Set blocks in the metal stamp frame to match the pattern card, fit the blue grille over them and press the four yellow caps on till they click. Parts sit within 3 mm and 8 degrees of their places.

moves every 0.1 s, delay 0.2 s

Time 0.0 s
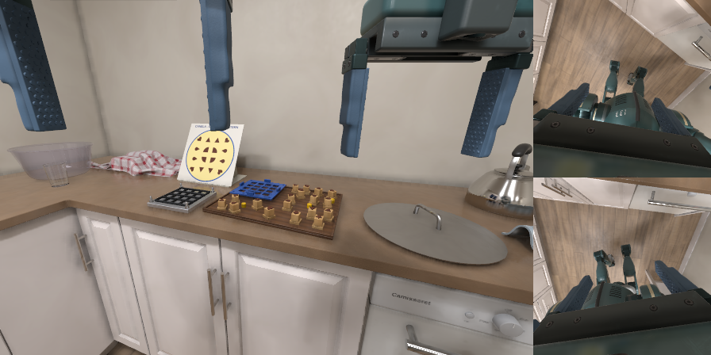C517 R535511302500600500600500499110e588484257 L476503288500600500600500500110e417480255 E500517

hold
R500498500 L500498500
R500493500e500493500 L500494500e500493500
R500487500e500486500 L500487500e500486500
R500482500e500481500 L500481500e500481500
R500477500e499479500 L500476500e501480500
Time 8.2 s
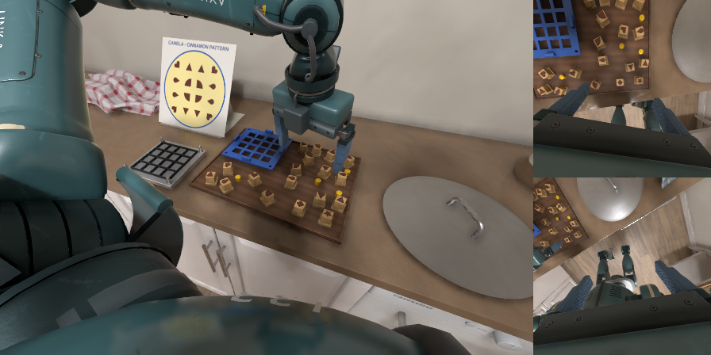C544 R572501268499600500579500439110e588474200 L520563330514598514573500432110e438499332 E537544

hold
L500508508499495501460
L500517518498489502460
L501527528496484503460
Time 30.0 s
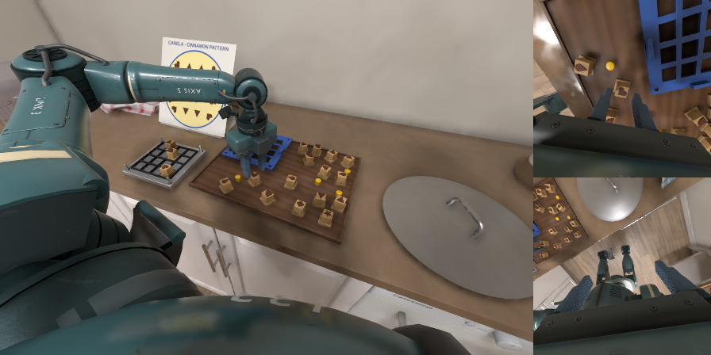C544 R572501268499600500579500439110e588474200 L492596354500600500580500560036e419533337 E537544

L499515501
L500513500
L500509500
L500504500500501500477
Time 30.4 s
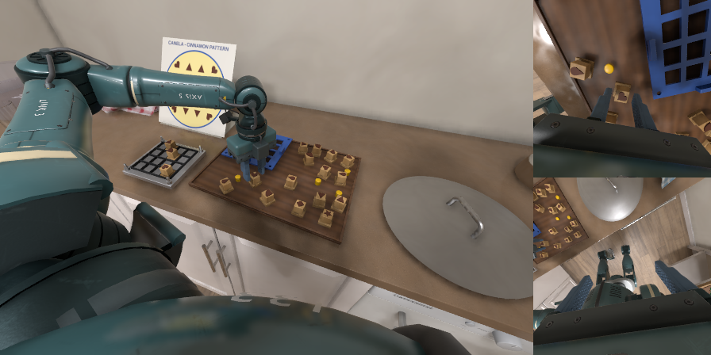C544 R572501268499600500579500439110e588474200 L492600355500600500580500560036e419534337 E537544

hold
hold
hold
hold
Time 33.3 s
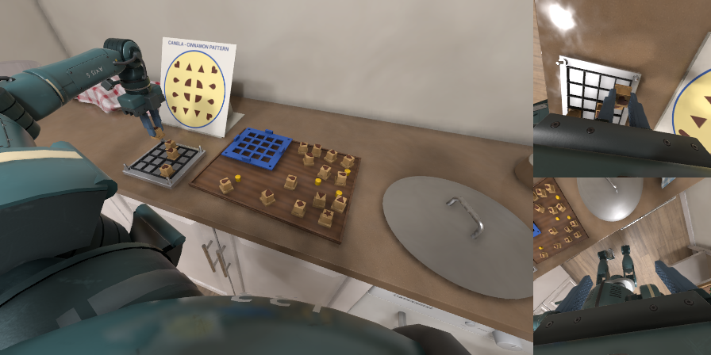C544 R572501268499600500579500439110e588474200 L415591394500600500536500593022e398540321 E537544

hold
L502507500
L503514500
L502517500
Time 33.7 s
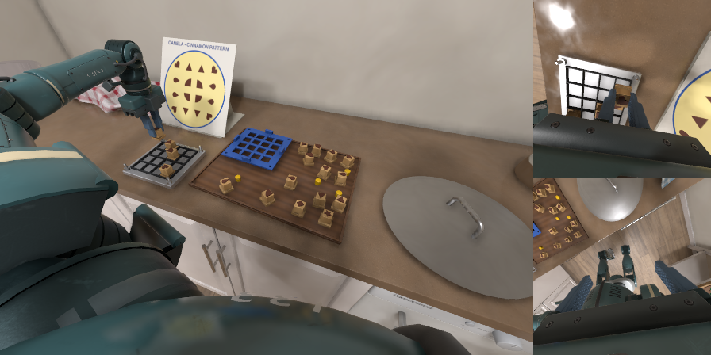C544 R572501268499600500579500439110e588474200 L415591394500600500536500593022e398540321 E537544

L501516499
L500512500
L499509500
L500507500
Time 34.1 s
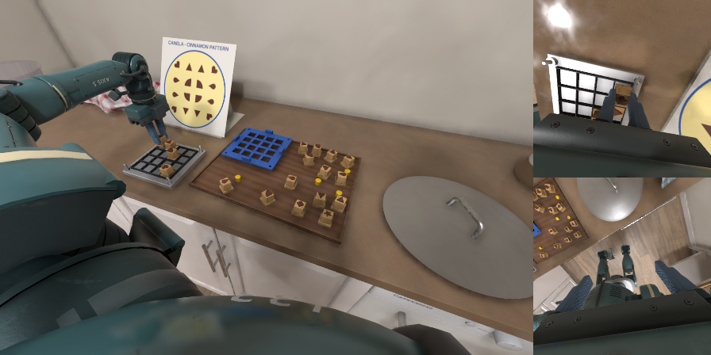C544 R572501268499600500579500439110e588474200 L416598394500600500536500593022e398540321 E537544

L500505500
L500503500
hold
hold
L500502500500500500510
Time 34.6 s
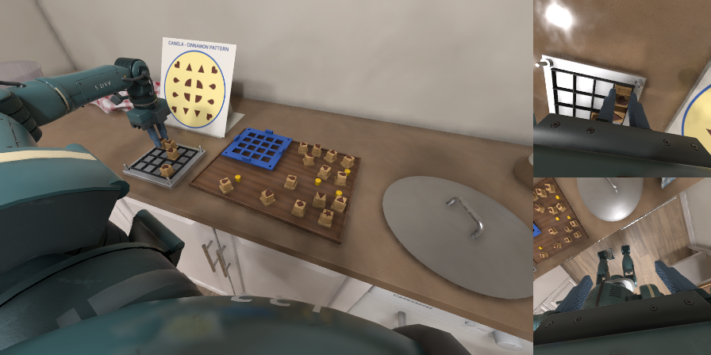C544 R572501268499600500579500439110e588474201 L416601394500600500536500593022e399540321 E537544

L500502500500500500504
L501494500
L501478500
L514473498500498500500
L537479495500496500500
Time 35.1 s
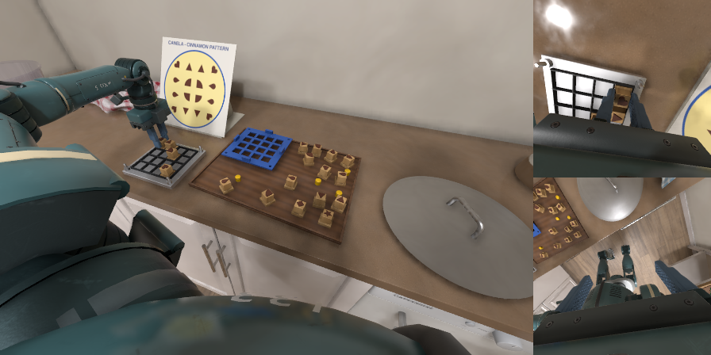C544 R572501268499600500579500439110e588474200 L416600394500600500536500593026e399540321 E537544

L555489493500494500510
L561496492500493500500
L562500491500493500500
L563501490500494500500
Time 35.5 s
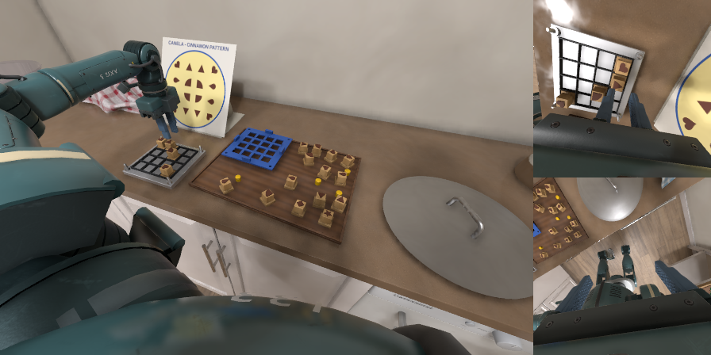C544 R572501268500600500579500439110e588474200 L430591392500600501531500595029e400539323 E537544

L563501491499494500500e524493519
L563501491499493499500
L563501492500493499500
L562502491500493500500
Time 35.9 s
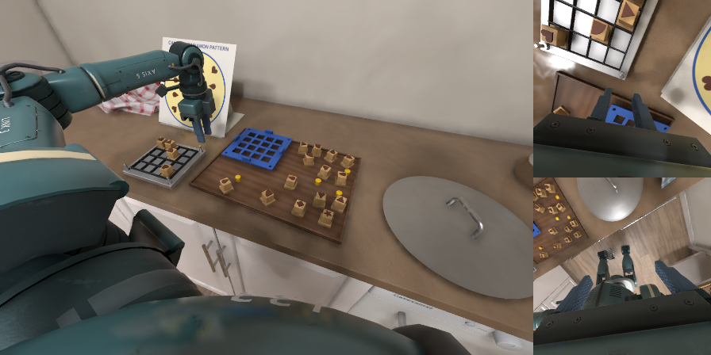C544 R572501268500600500579500439110e588474200 L457592388499600500522500598036e409538330 E537544

L563501491500493500500
L563501491500493499500e540494518
L563501491500493499500
L562501491500493500500
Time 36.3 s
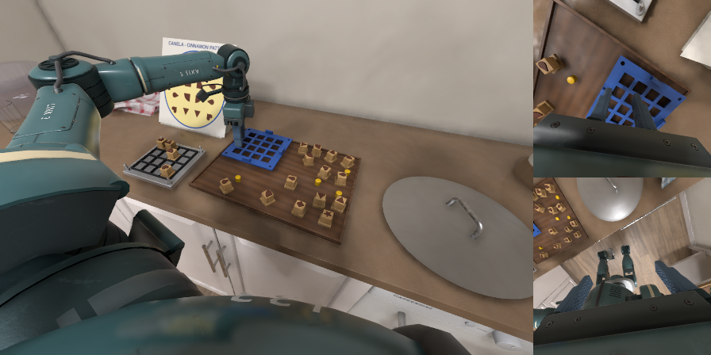C544 R572501268500600500579500439110e588474200 L484592384499600500511500599036e424536339 E537544

L562501492500494500500
L562501492500494499500
L556503492500494499500
L544507493501496500500
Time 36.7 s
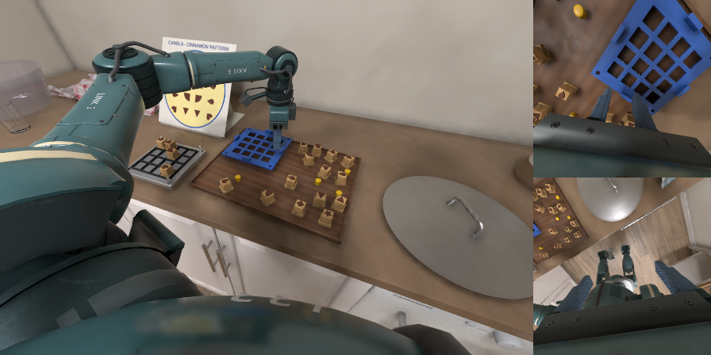C544 R572500268500600500579500439110e588474200 L511592380499600500501500600036e445534346 E537544

L529508496501498500500
L515506498
L506504500
hold
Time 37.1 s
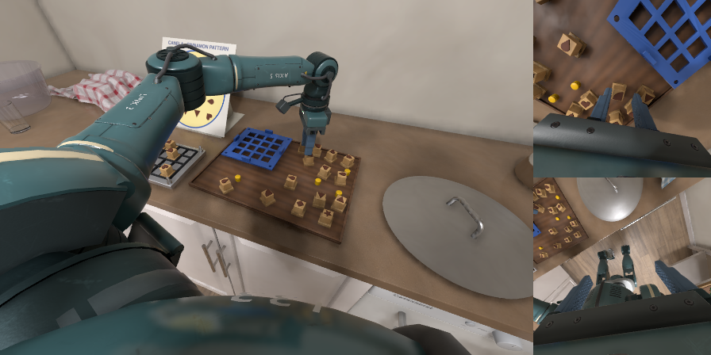C544 R572501268500600500579500439110e588474200 L531595377499600500495500600036e462535346 E537544

L500501500
hold
hold
hold
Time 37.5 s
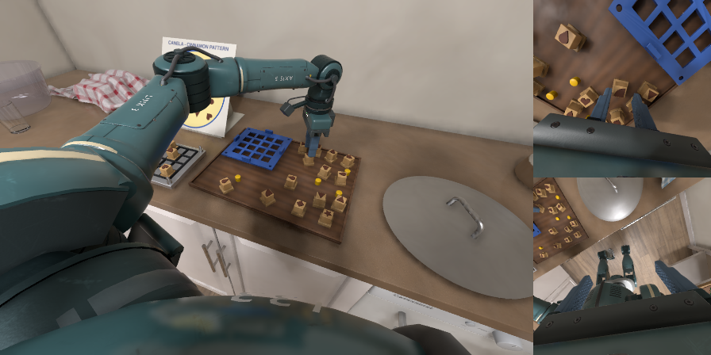C544 R572501268499600500579500439110e588474200 L533596376500600500494500600036e464536346 E537544

L499506498500499500500
L499512496500498499500
L499515496
L500513499
L500508500
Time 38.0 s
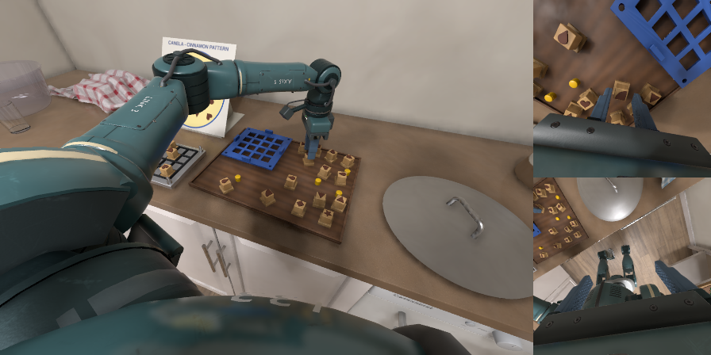C544 R572501268499600500579500439110e588474200 L532598376500600500493500600036e463537347 E537544

L500504500500500500477
hold
hold
hold
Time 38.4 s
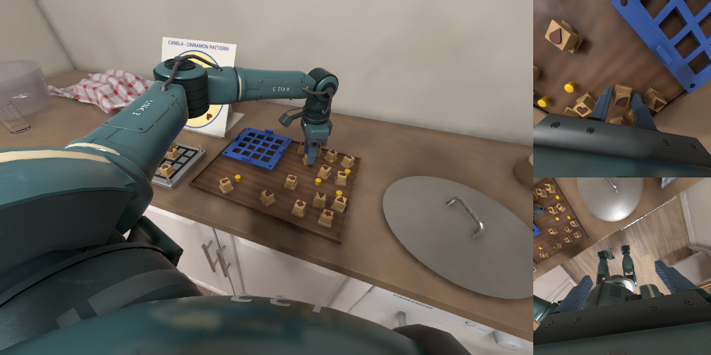C544 R572501268499600500579500439110e588474200 L532602375501600500493500600032e463539347 E537544

L500498500
L500486500
L498473500500499500500e499483500
L485466499500495500500e485481500
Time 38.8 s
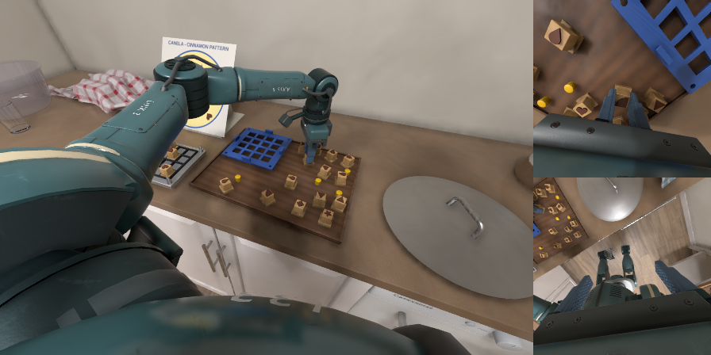C544 R572501268499600500579500439110e588474200 L532602375501600500493500600022e463539347 E537544

L469467498500490500500
L454480499499486500500
L445493498499483501500
L441500497499481501500
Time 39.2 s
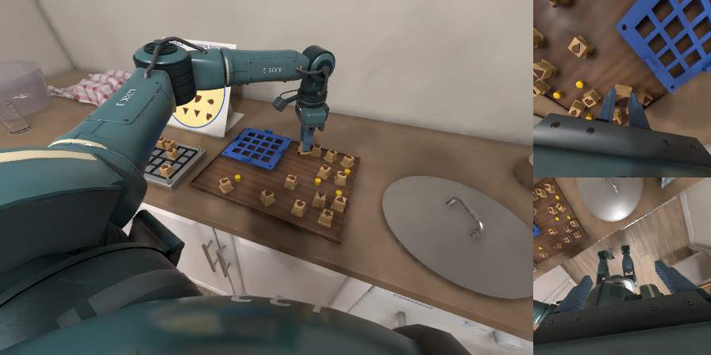C544 R572501268499600500579500439110e588474200 L525589375501600501485499599022e455532346 E537544

L441501497499481500500
L441501498500482500500
L441500498500482501500
L441500497499482501500
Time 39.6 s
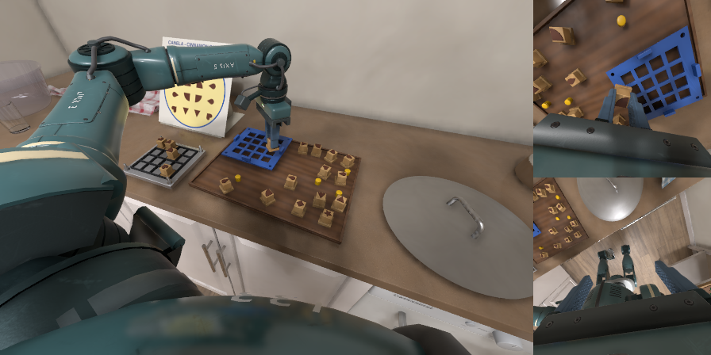C544 R572500268499600500579500439110e588474200 L501587374501600500459500591022e432533343 E537544

L441501497499481500500
L441501498500481500500
L441500498500482501500
L441500498500482501500
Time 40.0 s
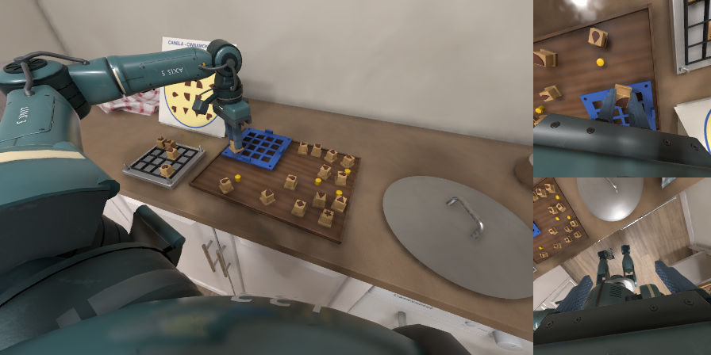C544 R572500268499600500579500439110e588474200 L475588373501600500436501576022e411536332 E537544

L442500497500482500500
L442501497499482500500
L443501498499482501500
L453503499500486501500e485509476
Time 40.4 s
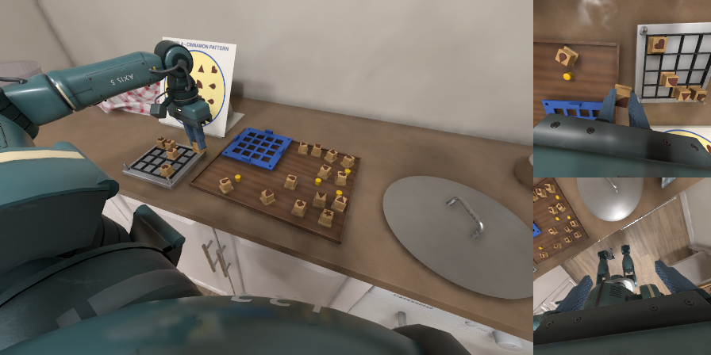C544 R572500268499600500579500439110e588474200 L449588373501600500417501556022e397540319 E537544

L464504499500491501500e490509482
L478504499500495501500
L489504499
L496504500500500500500
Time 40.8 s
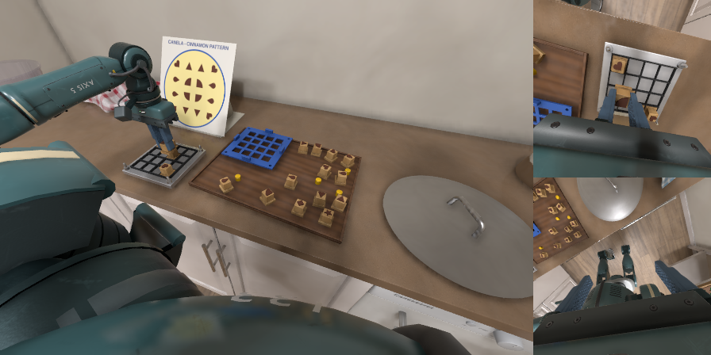C544 R572500268499600500579500439110e588474201 L429589372500600500407501537022e389543308 E537544

L499503500
L500503500
hold
hold
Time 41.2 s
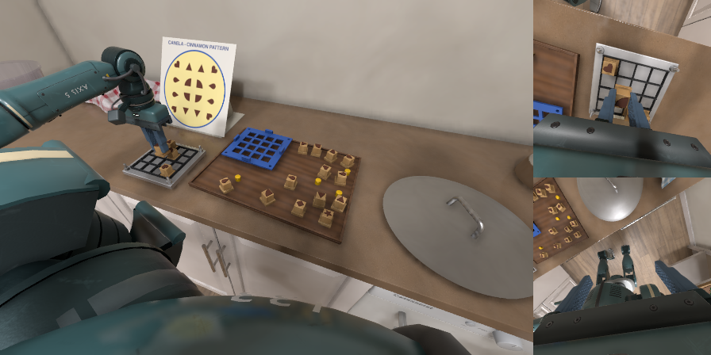C544 R572500268499600500579500439110e588474200 L426590372500600500407500536022e389544307 E537544

hold
L500507500
L499514499501500501500
L498516499
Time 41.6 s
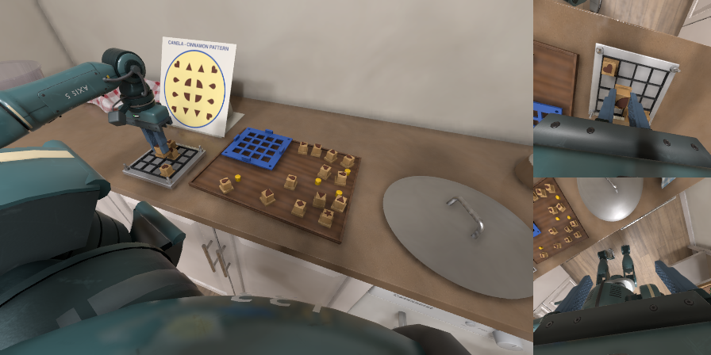C544 R572500268499600500579500439110e588474200 L426591372500600500407500536022e389544307 E537544

L499515499
L500513500
L500510500
L500507500
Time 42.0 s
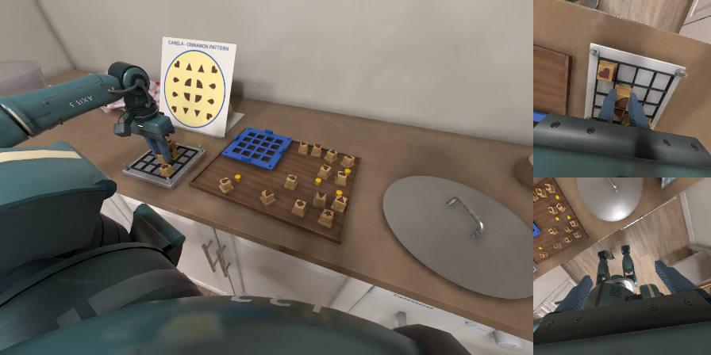C544 R572500268499600500579500439110e588474200 L425598372499600501407499536022e388544306 E537544

L500505500
hold
hold
hold
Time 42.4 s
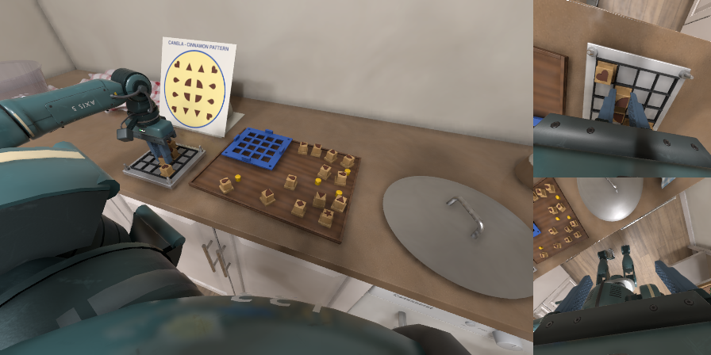C544 R572500268499600500579500439110e588474201 L425600372500600501407499536022e388544306 E537544

L500502500499500500510
L500502500499500500504
L500495500
L501480500
L512474497
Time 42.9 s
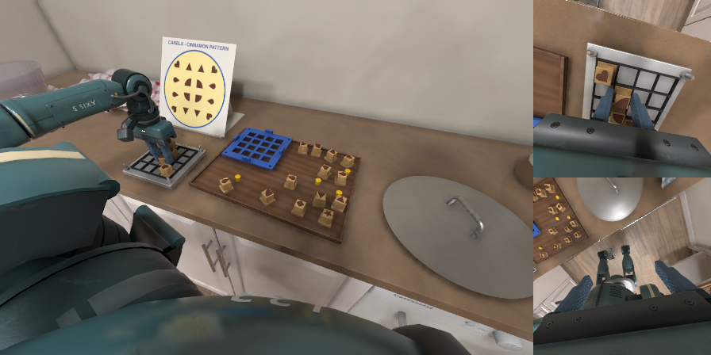C544 R572500268499600500579500439110e588474200 L425601372500600500407500536026e388544306 E537544

L531478494500501500500
L547487491500501500510
L554496489
L557500488
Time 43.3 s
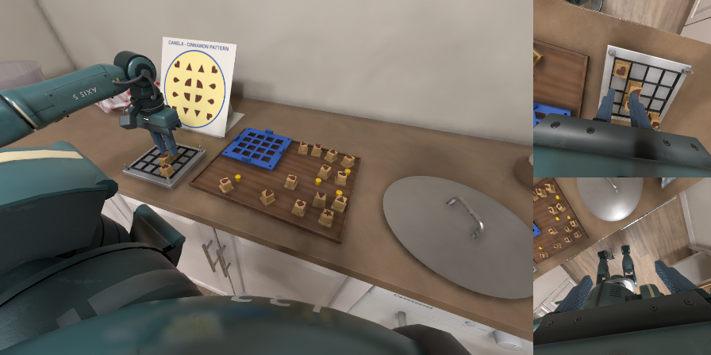C544 R572500268500600500579500439110e588474201 L434591370500600500407500537026e389543308 E537544

L557501487500501500500
L556502487
L556502488500501499500e527491528
L556501488e531489529
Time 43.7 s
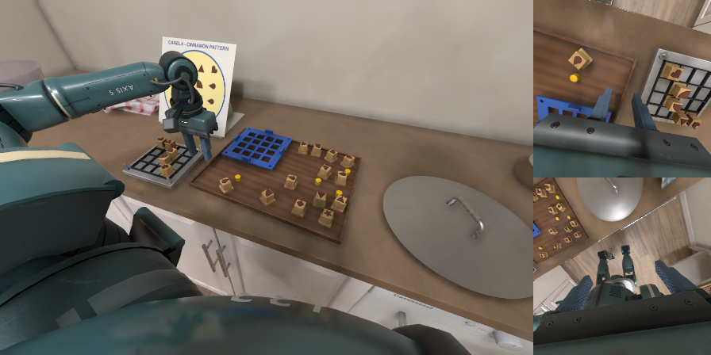C544 R572500268500600500579500439110e588474200 L458591364499600500407499537036e396540319 E537544

L556501488e535490529
L556502488e538492528
L556501489499501499500e544492527
L556501488e546491524
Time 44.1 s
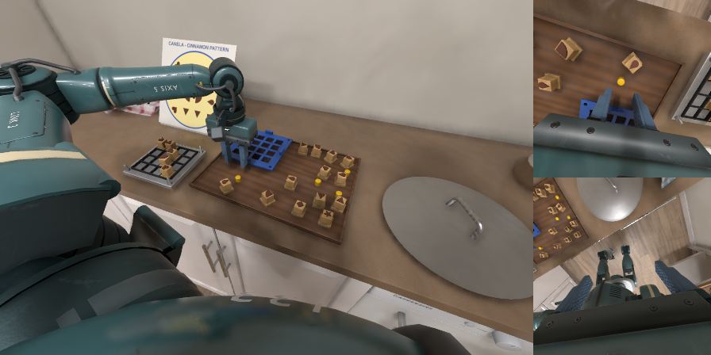C544 R572501268500600500579500439110e588473200 L483592359499600501407499538036e410536331 E537544

L556502488
L550503489
L539506492
L526508495
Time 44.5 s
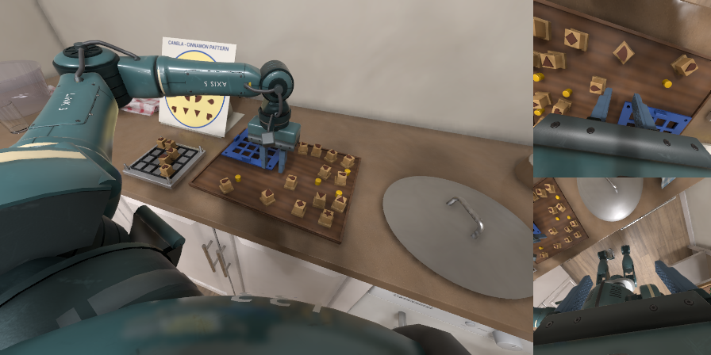C544 R572501268500600500579500439110e588474200 L507593353500600500408500539036e430533342 E537544

L514506497
L506504499
L501502500
L500501500500501500500
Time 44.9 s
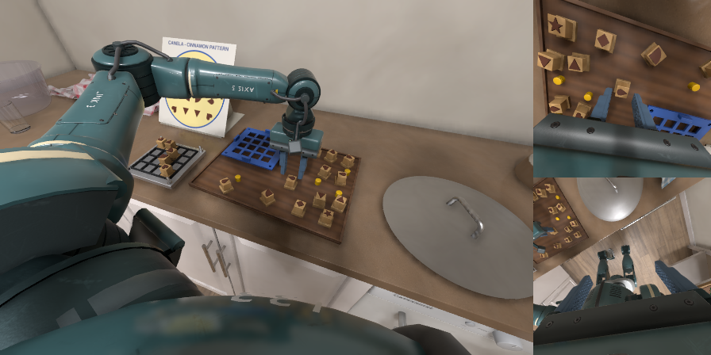C544 R572501268500600500579500439110e588474200 L517595351500600500408500539036e442533345 E537544

hold
hold
hold
L498506500501499500500
L498512500
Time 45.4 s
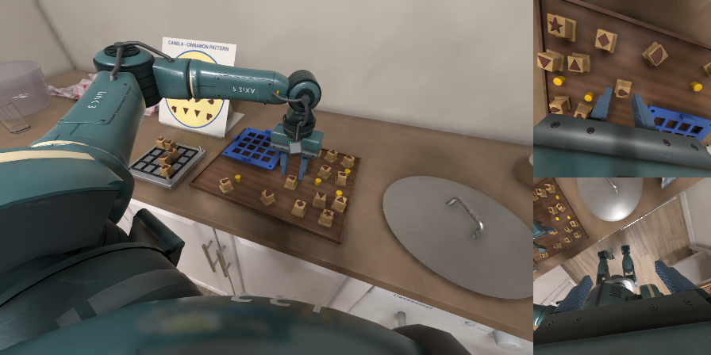C544 R572501268499600500579500439110e588474200 L517596351500600500408500539036e442533345 E537544

L498515499
L499513500
L500509500
L500504500500500500477
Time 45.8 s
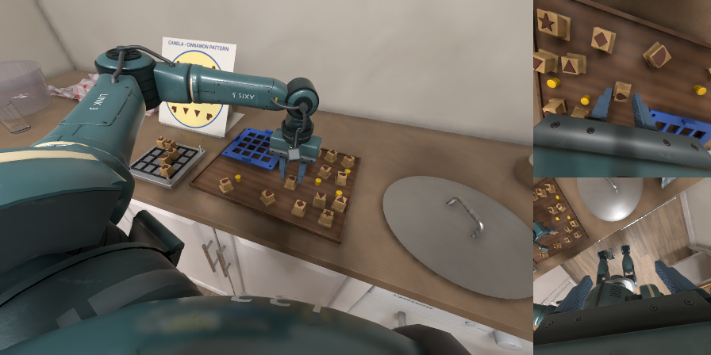C544 R572501268499600500579500439110e588474200 L517600351500600501408500539036e442535345 E537544

hold
hold
hold
L500498500
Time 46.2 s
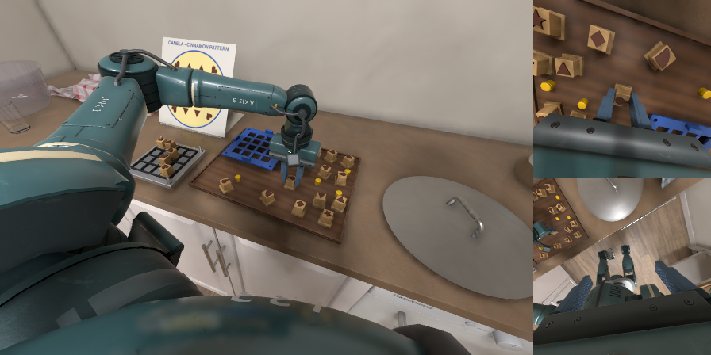C544 R572501268499600500579500439110e588474200 L517602351500600501408500539023e442536345 E537544

L500486500
L497473500
L483466503
L467467507e467488490
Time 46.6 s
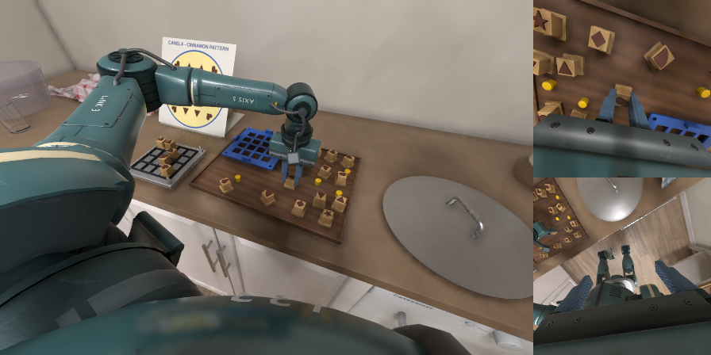C544 R572501268499600500579500439110e588474200 L517600351500600501408500538022e442535345 E537544

L452480510e456495485
L443494511499499500500e450504480
L439501512
L439501512500499501500
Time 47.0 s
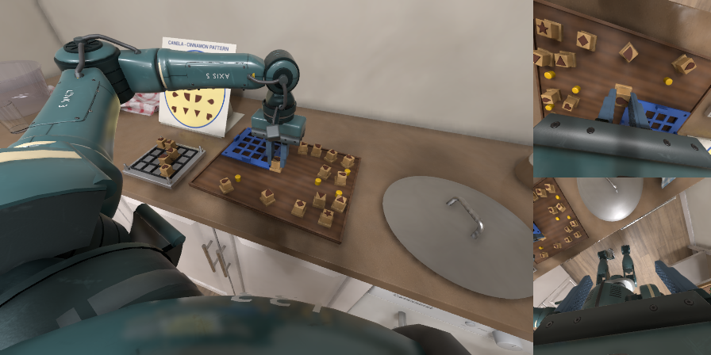C544 R572501268499600500579500439110e588474200 L504587354500600501408500539022e429531341 E537544

L440500512
L440500513
L440501513
L439501513500499500500
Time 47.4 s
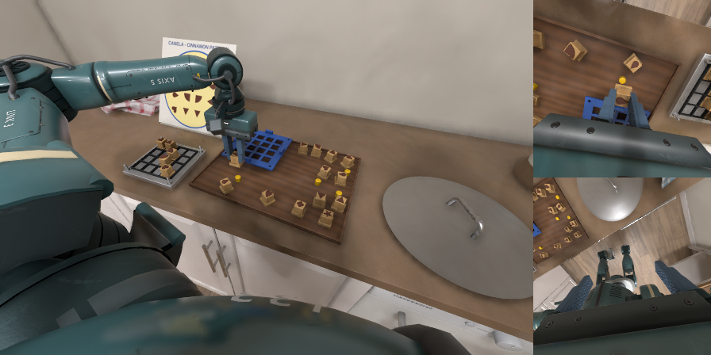C544 R572501268499600500579500439110e588474200 L477588359500600500407500537022e408536329 E537544

L439500512
L441501511e480512470
L451503510
L464504508
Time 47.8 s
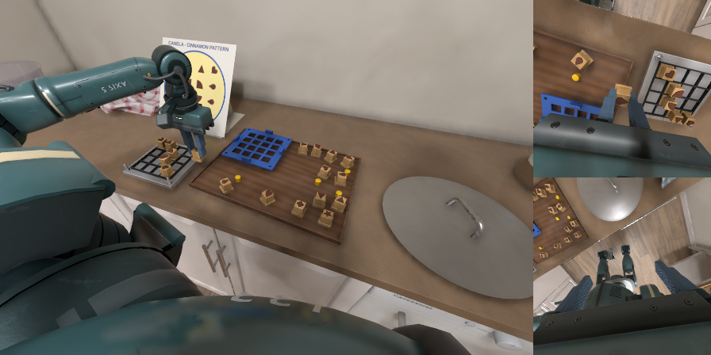C544 R572501268499600500579500439110e588474200 L451588365501600500407501536022e394541315 E537544

L478504505
L488503502501499501500
L496503501
L500504501
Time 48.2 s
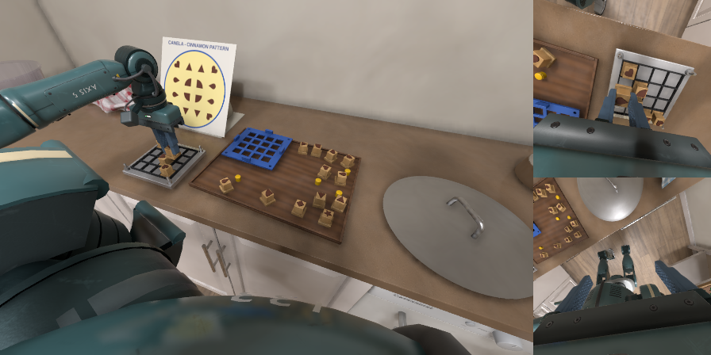C544 R572500268499600500579500439110e588474200 L434589368501600500407501536022e389544308 E537544

hold
L500501500
hold
hold
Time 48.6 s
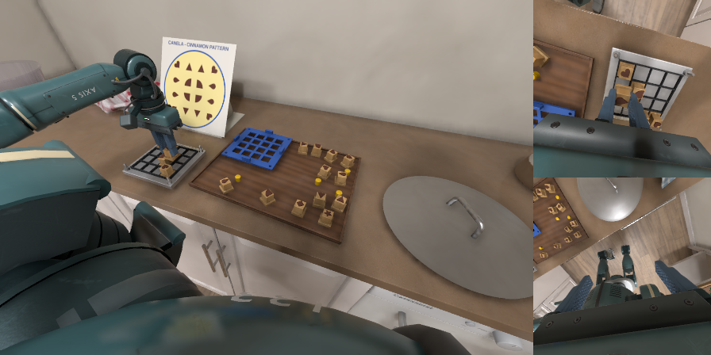C544 R572500268499600500579500439110e588474200 L433591369500600501407500536022e389544308 E537544

hold
L500507500499501500500
L500514499
L500517499
L500516500
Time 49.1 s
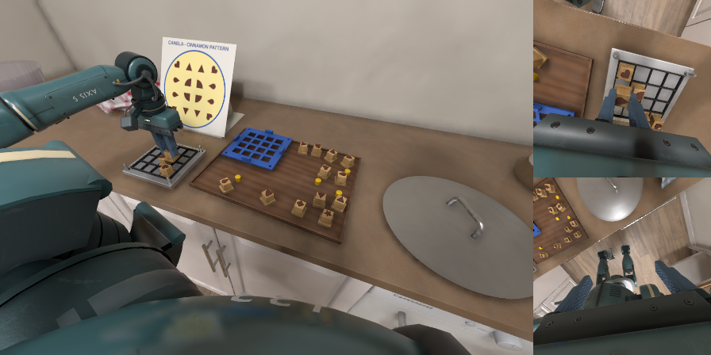C544 R572500268499600500579500439110e588474200 L433593369500600500407500536022e389544308 E537544

L500513500
L500509500
L500507500
L500506499
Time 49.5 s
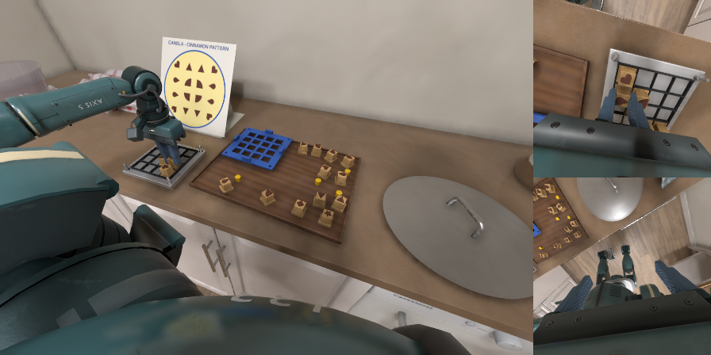C544 R572500268499600500579500439110e588474200 L433599369500600500407500536022e389543307 E537544

hold
hold
L499502500499500500510
L499502500499500500503
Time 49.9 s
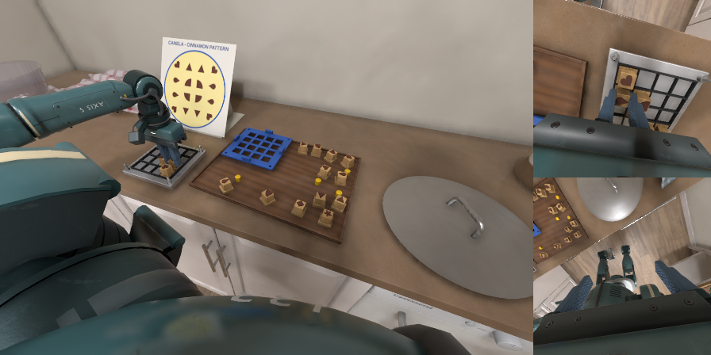C544 R572501268499600500579500439110e588474200 L433600369500600500407500536022e389543307 E537544

L500499500
L501486500
L505475501
L523476505500499500500
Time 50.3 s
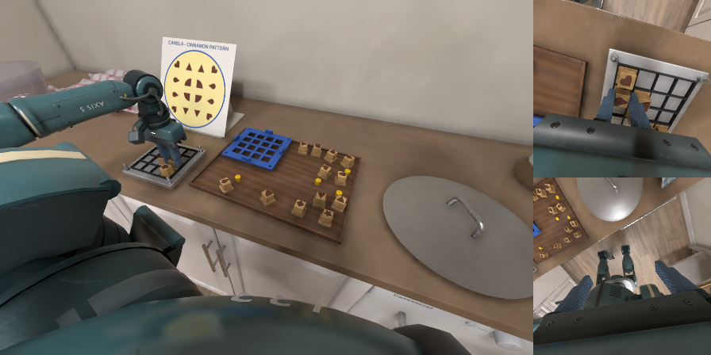C544 R572500268499600500579500439110e588474200 L433600368500600499407500536025e389543307 E537544

L543483510500498500511
L555492513500498501500
L558499513500498501500
L559502513500498500500e537488536
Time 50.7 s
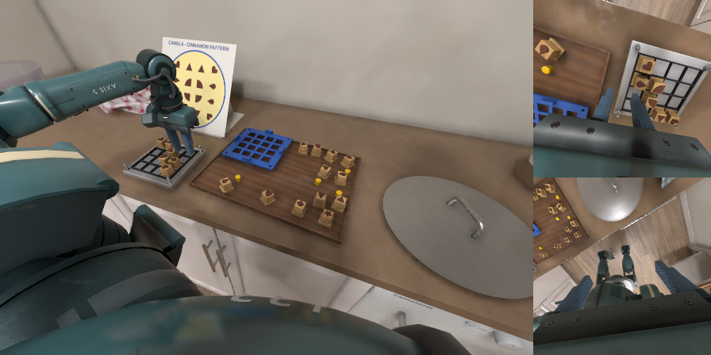C544 R572500268500600500579500439110e588474200 L446591371500600500406500535035e393541314 E537544

L559502513500497499500e539488535
L559501513e541488531
L559502513500498500500
L559501514501497500500
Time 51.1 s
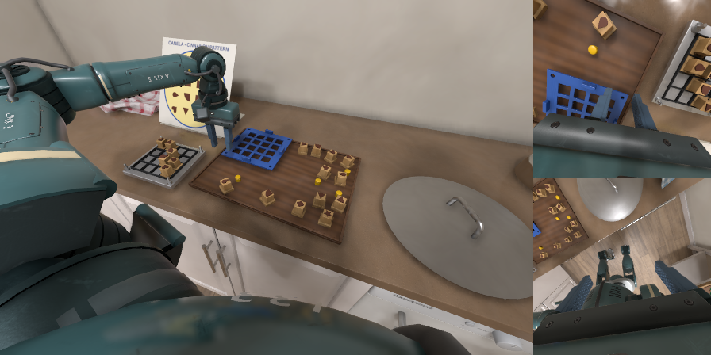C544 R572501268500600500579500439110e588474200 L471591377500600499405500531036e409537330 E537544

L559502513
L559501513500498499500
L558501513500497499500
L558502514
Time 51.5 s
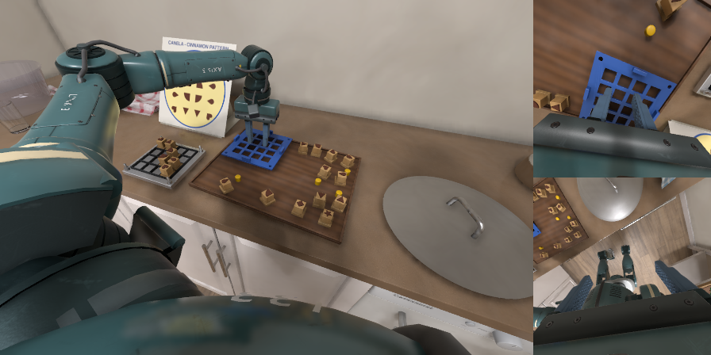C544 R572500268500600500579500439110e588474200 L497592382499600499404499528036e431533342 E537544

L557503513501498500500
L547505511501498500500
L534507508
L519507505
